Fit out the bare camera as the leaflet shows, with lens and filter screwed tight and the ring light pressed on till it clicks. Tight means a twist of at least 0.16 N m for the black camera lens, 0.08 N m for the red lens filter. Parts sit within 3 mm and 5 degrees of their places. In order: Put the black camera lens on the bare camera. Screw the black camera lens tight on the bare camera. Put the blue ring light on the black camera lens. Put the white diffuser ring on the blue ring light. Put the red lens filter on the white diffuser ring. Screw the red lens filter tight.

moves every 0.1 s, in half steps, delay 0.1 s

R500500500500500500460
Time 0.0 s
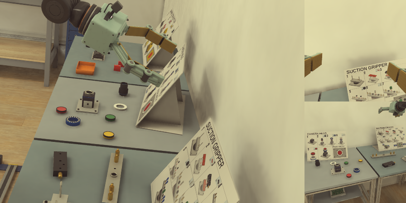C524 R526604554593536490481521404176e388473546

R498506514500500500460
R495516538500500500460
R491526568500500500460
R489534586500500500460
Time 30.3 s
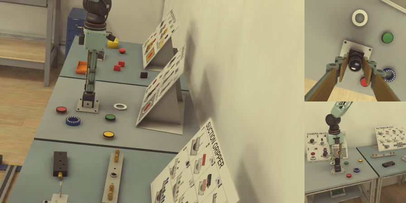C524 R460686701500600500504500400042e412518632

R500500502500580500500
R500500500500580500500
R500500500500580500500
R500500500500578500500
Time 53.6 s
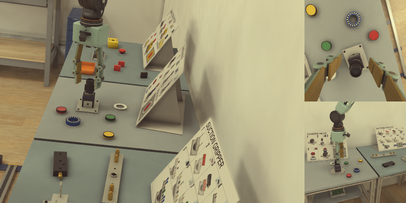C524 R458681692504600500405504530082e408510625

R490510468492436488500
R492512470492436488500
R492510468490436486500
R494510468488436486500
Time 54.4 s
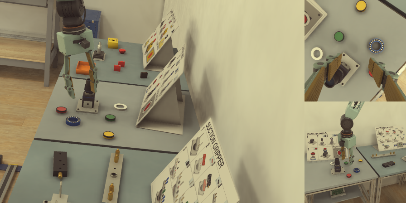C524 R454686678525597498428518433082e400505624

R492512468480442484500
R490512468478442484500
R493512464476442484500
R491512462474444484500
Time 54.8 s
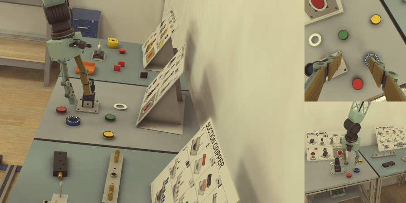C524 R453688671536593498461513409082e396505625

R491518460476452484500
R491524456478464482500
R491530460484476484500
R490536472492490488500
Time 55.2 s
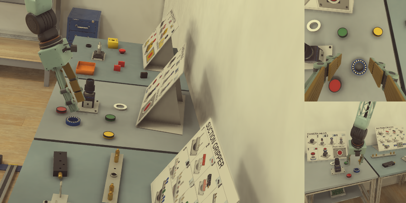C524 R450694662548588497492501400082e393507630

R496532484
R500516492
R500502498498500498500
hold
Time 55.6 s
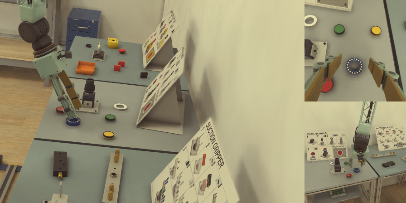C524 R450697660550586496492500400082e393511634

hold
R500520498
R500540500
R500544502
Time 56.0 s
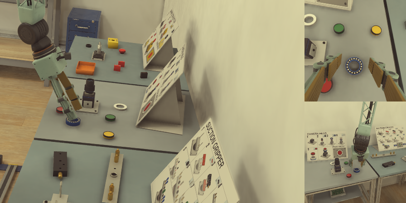C524 R450702660550586496492500400082e395514638

R498532500
R498518500
hold
hold
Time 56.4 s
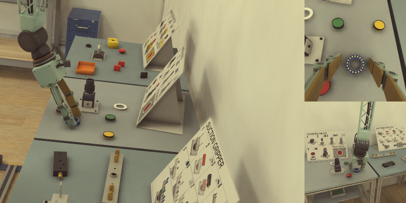C524 R450706660551586496492500400082e396518641

hold
R500500500500500502460
R500500500500500502460
R502500500500500500460
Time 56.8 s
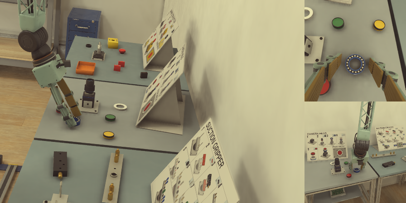C524 R450706660550587496492500400072e396518641

R500500500500500500460
R500500500500500500460
R500500500500500500490
R500496500500500500490
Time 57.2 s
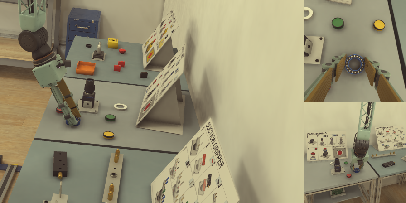C524 R450706660550587496492500400056e397518641

R500474500500500500490
R502450504
R502424512500498500500
R506412522
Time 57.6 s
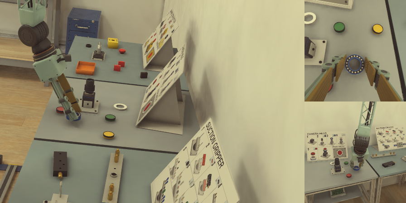C524 R450694662550586497493500400056e393510634

R509408538500496500500
R513414554500496500500
R517424570498494500500
R519436582500494498500
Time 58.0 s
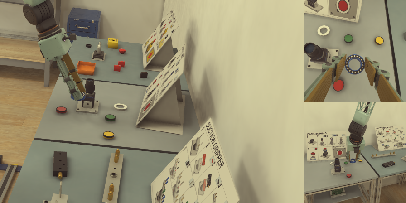C524 R453678672549587498496500400056e387500623

R523450590500494498500
R525458594502494498500
R525470594502494498500
R523484586504494496500
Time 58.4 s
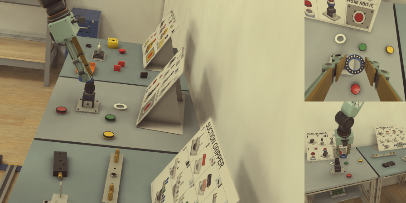C524 R457668692549587498499498400056e386502626

R517506562504496496500
R510524534
R504522514
hold
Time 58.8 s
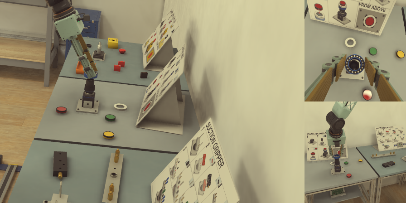C524 R460672701550587500501499400056e388507632

hold
hold
hold
hold
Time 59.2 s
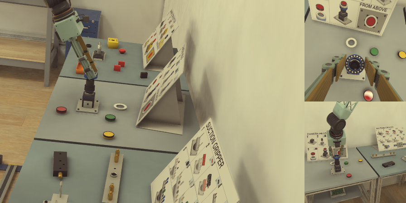C524 R459671701550586501501500400056e388507632

R500504500
R502508500
R502510498
R500510498
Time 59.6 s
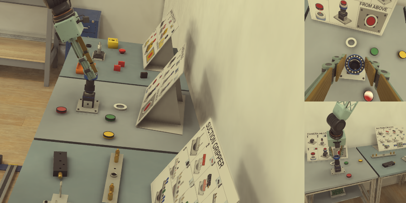C524 R460673701550586500501500400056e388507633

R500510500
R500512502
R500512500
R498510500
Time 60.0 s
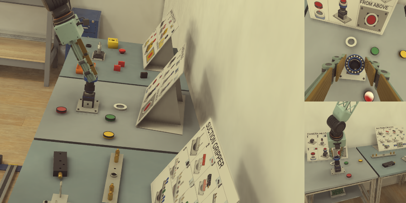C524 R460675701550586500501500400056e389509634

R500510500
R500510500
R500510500
R500510500
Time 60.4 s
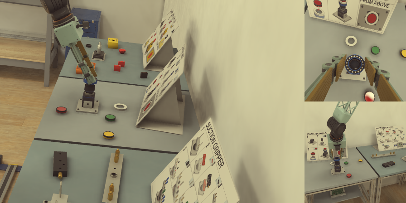C524 R460678701550586501501500400056e389510635

R500512500
R500512500
R500514500
R500514500
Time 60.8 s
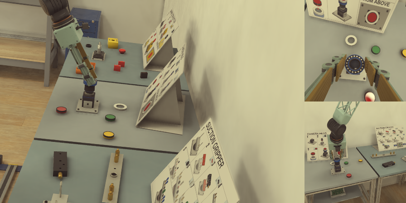C524 R460679701550586501501500400056e390511636

R500512500
R500516500
R500516500
R502510500
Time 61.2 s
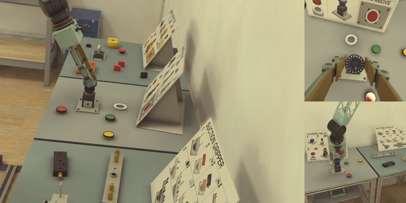C524 R460681701551586501501500400055e390512637

R502500500
R502496500
R500494500
hold
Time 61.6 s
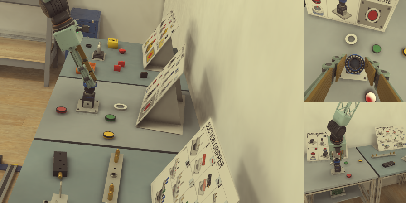C524 R460681701550587501501500400055e390512637

hold
R500500500500500500500
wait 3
R500500500500500500527
hold
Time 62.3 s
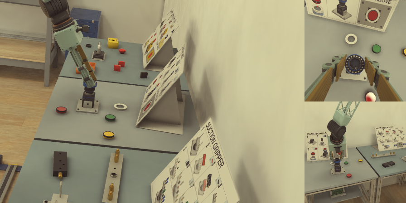C524 R460681701550587501501500400056e390512637

hold
hold
hold
hold
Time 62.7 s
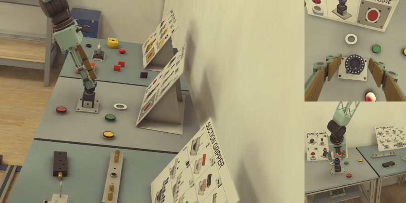C524 R460681701550587501501500400082e390512637

R504500500
R524500504
R548502511
R572510517500504500500
R588514519500508500500
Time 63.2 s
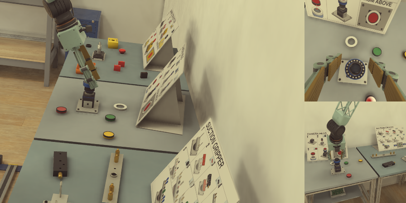C524 R469682703550587500500500400082e396515638

R596524521500510500500
R596530519502510498500
R584544519502508496500
R566552515502506496500
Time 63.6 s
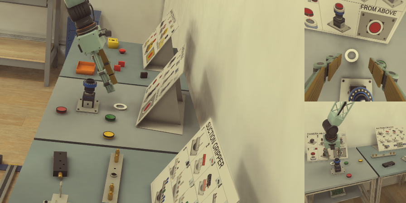C524 R488689707548587495492499400082e408526643

R540552511
R520542504
R506524502
hold
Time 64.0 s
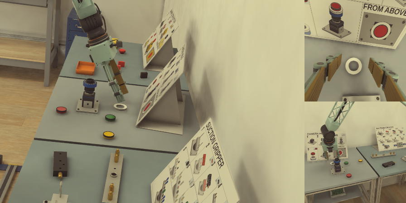C524 R494697708549587494490499400082e413534647

R498500500502500498500
hold
hold
R500520500
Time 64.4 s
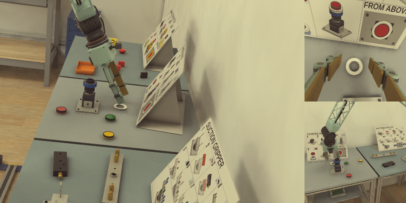C524 R494698708550587495490500400082e413534647

R500538498
R500546500
R498532500
R498518500
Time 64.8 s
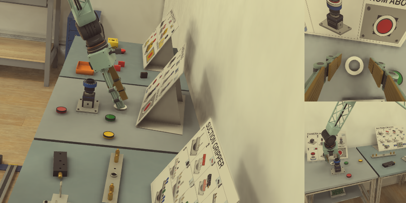C524 R494705708550587495490500400082e415539650

hold
hold
hold
R500500500500500500460
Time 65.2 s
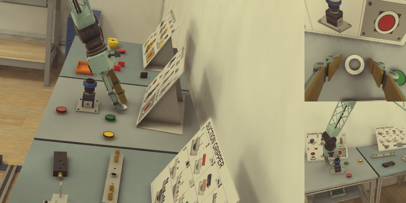C524 R494706708550587495491500400082e415539650

R500500500500500500460
R500500500500500500460
hold
R500500500500500500460
R500500500500500500460
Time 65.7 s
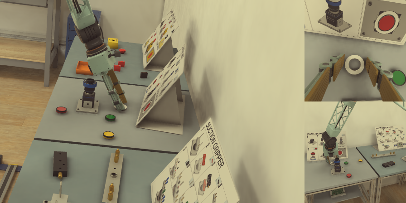C524 R494706708550587495490500400056e415539650

R500496500500500500490
R500478500500500500490
R498454500500500500490
R494428498500498500500
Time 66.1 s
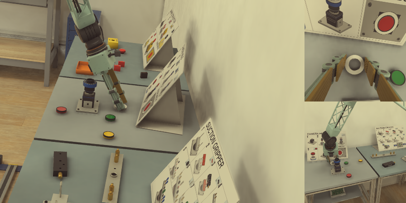C524 R494703708550586495491500400055e414536649

R488414498
R478408496498496502500
R466410494498494502500
R450418489498494500500
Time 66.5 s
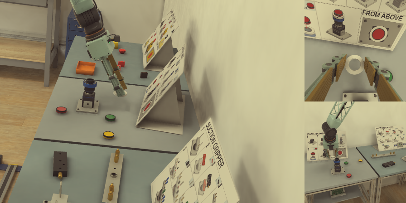C524 R489682707550587498495501400055e407522640

R436430485498494500500
R422448483498494500500
R412464481498496502500
R412478481496498502500
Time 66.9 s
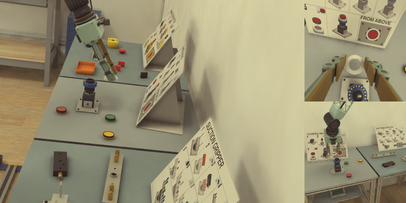C524 R476671704551586501500501400055e395509632

R420490483496498502500
R442508487
R466522492
R486520498
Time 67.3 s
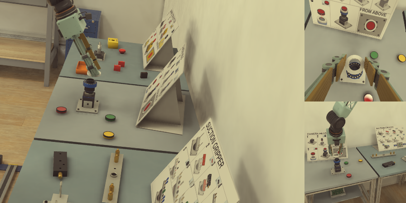C524 R461669701552586501501501400055e387506632

R496508498
R500500498500500502500
hold
R500502500
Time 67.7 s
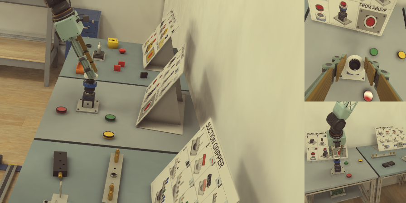C524 R460671701550586500501500400055e388507632

R500506500
R500510500
R500512500
R498512500
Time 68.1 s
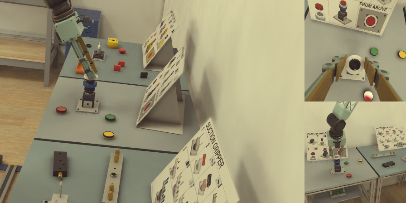C524 R460673701550586500501500400055e388508633

R500512500
R500510500
R500510500
R500512500
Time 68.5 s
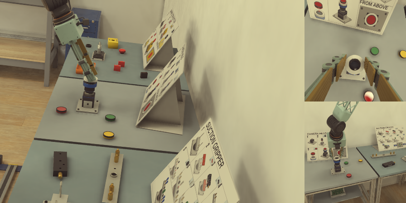C524 R460675701550586500501500400055e389509634

R500512500
R500508500
R500506500
hold
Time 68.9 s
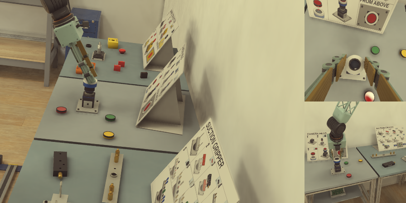C524 R460677701550586500501500400055e389510635

hold
R500500500
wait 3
R500500500500500500521
hold
hold
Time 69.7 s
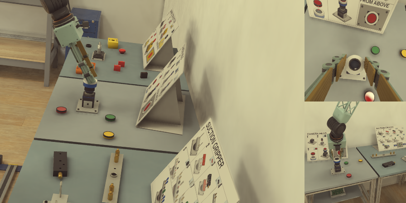C524 R460677701550586500501500400066e389510635

hold
hold
hold
R498492498
R492470494
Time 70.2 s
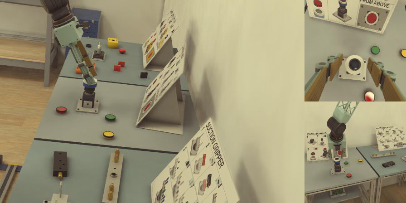C524 R460677701550586500501500400076e389509635

R476460482500500504500
R451474459500498514500
R433504445498496524500
R431526441496496532500
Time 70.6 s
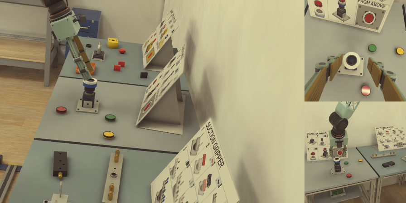C524 R452671695545589501502500400076e385502626

R439542451495496538500
R451554459497498540500
R458560467497498540500
R466572474497498540500
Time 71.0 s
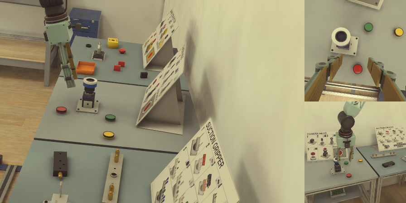C524 R439682684520598500506499400076e391502624

R474580480499498538500
R486572488500498528500
R494554496500500518500
R498530498
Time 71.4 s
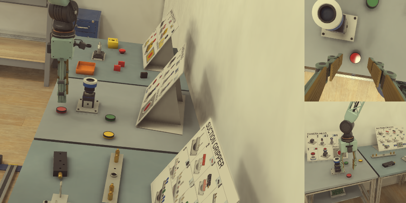C524 R435696681502600499507499400076e402511629

hold
hold
R500500500502500500500
hold
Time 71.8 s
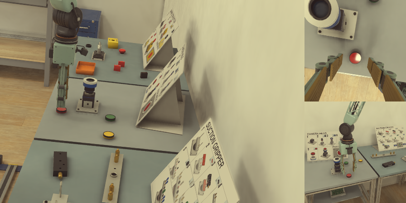C524 R435698681500600500507500400076e404511630

hold
R500520500
R500538500
R500544500
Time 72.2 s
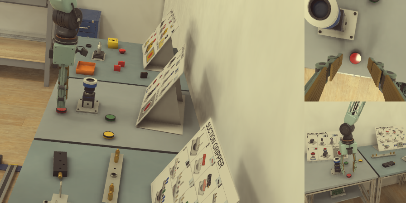C524 R435700681500600500507500400076e405514632

R500532498
R500518500
hold
hold
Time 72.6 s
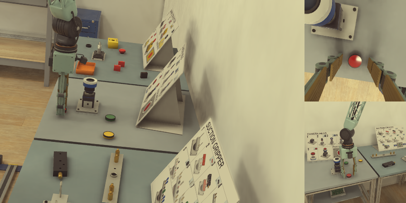C524 R435706681500600500506500400076e407517634

hold
R500500500500500500460
R500500500500500500460
R500500500500500500460
